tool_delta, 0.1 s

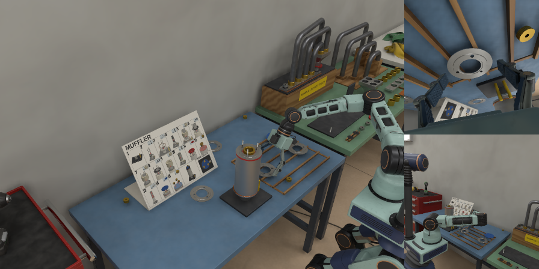R 300 1112 1344, -41 87 -28, 55 -1 -84, 120. Base. Camera 1144, 0 57 82, 100 0 0

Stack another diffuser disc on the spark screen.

R502500504500500500500 B500500500
